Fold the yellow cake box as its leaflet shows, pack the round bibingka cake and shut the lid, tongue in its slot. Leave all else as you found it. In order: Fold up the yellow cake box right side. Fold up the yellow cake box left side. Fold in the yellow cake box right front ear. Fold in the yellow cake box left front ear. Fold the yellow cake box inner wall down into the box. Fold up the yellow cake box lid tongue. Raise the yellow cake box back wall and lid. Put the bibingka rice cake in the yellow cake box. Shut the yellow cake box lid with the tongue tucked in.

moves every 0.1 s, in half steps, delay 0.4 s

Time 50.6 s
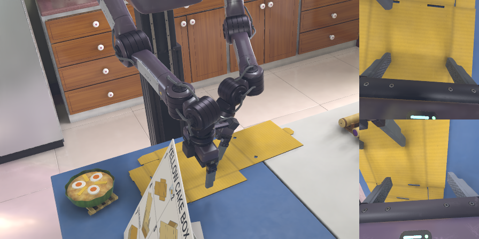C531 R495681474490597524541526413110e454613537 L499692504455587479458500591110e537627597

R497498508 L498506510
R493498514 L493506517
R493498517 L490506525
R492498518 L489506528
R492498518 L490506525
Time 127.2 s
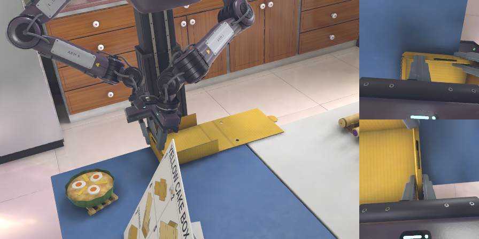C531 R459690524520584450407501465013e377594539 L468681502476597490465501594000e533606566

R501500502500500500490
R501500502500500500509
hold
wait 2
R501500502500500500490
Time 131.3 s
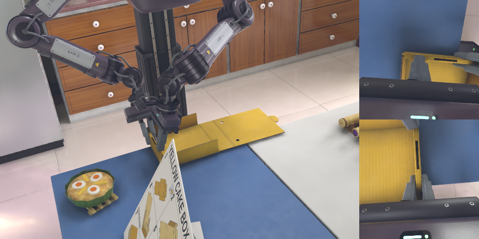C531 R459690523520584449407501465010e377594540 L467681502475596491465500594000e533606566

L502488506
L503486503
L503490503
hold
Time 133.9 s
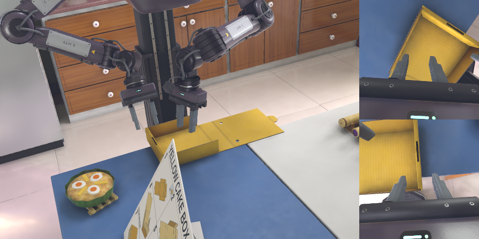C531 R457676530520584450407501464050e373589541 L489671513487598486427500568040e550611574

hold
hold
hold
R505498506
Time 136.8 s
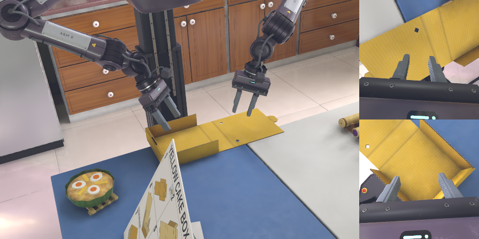C531 R478674526545588482468497405075e376582532 L534677537467594489406469512037e594596607

R521502497500472503503 L548508528504482510495
R521502497501472504500 L549508526505482509500
R521500497501470504503 L546506526505482509500
R522500494501470502500 L546506526505482509500
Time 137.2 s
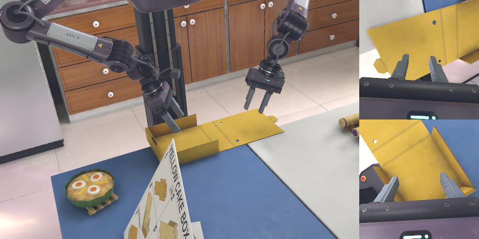C531 R483674525545589493490498401081e381583528 L544678543463592488407462498040e598592616

R520502496501472502500 L548504525505482509500
R519502497500472503500 L546506526504482510500
R517500496500472503500e542496475 L542506524504482510503
R511500498501484502500 L527504516
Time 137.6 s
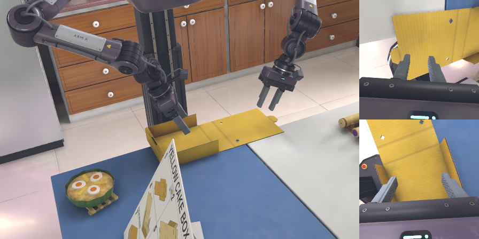C531 R488675524543590504512499401087e388584523 L555680549458589485412456484035e600588625

R503498500500496500505
hold
R496498501500500500500 L496498501502500499496
hold
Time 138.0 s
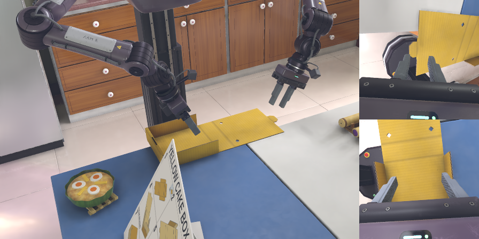C531 R493675523540591514534499406087e396585518 L565682554453587482419450470035e601584631

R500500500500500500505 L498498501
R498500501
hold
hold
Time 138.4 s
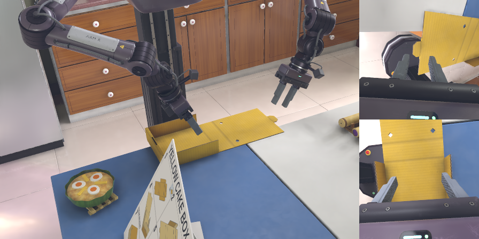C531 R493675523539591515535500406087e397584518 L566682554453587482419450469038e601584631

hold
R498498501500500500503
hold
hold
R498500501
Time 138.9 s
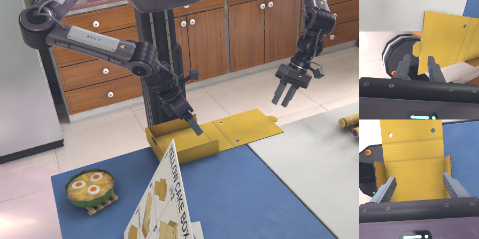C531 R494675523539591515535500406092e397584518 L566682554453587482419450469034e601584631

R497500500500500500494
R494500500 L496500501
R494500500 L494500500
hold
R497500500
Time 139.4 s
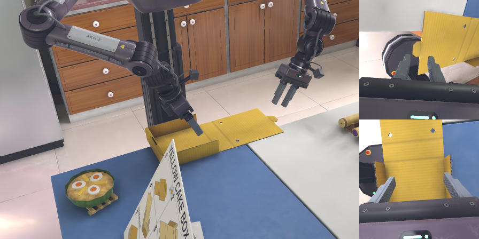C531 R494675523539591515535500406095e397584518 L566682554453587482419450469034e601584631

hold
hold
hold
hold
R500498503 L500498503 B500499500
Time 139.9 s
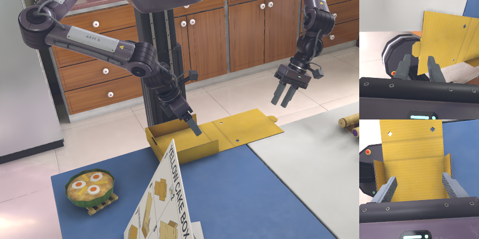C531 R493676522539591515535500407089e397584518 L566682554453587482419450469034e601584631

R503498503 L503498503 B500498500
R503500503 L503498503 B500497500
R504500502 L505498503 B500496500
R507500505 L507498505 B500495500
R510498505 L510498505 B500494500
R511498506 L511498506 B500494500
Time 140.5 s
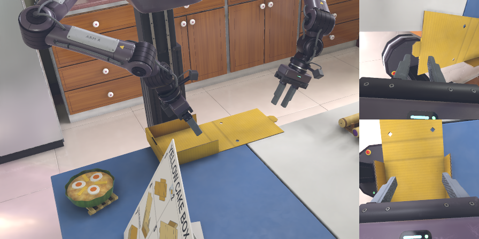C531 R493676522539591515535500407089e397584517 L566682554453587482419450469034e601584631

R514498507 L511498506 B499493500
R514500507 L514500507 B499491500
R515498508 L516500510 B500490500
R518498508 L516498510 B500490500
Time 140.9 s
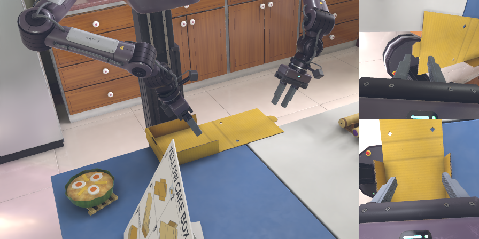C531 R493676522539591515536500407089e396585516 L566682554453587482419450469034e599583631

R519500507 L519498507 B500489500
R522500510 L522498510 B499488500
R522498510 L522498510 B499487500
R523498512 L522498510 B500486500
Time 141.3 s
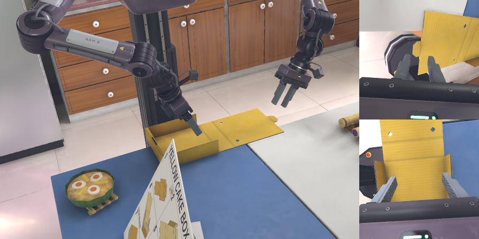C531 R493676523539591515535500406089e396586514 L566682554453587482419450469034e596582630

R523498512 L523498512 B500486500
R525498510 L525498510 B499486500
R528498511 L526498512 B499485500
R529498512 L529498512 B500484500
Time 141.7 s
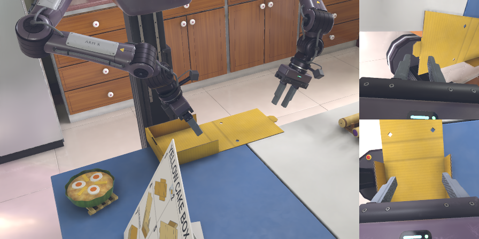C531 R493676523539591515535500406089e395588512 L566682554453587482419450469034e592581629

R527500513 L529498512 B500484500
R526500512 L529498512 B499484500
R528498511e533502495 L529498512 B499483500
R530498514 L530498514 B500483500
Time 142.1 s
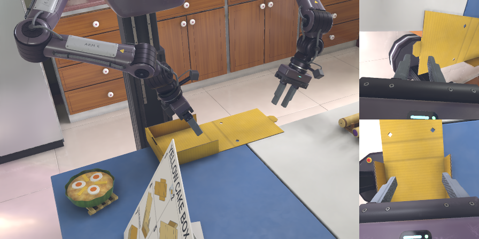C531 R494676523539591515535500407089e395590509 L566682554453587482419450469034e586580628

R530498514 L529498512 B500483500
R530498511 L529498512 B499483500
R529498512 L527498513 B499483500
R527498513 L529498515 B500483500
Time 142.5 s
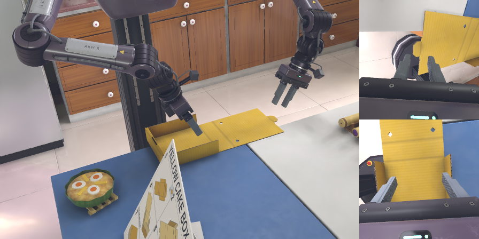C531 R493676523539591515536500407089e395591506 L566682554453587482419450469034e579579626

R529498515 L530498514 B500483500
R530500511 L529498512 B499484500
R529500512 L528498511 B499484500
R527498513 L527498513 B500484500
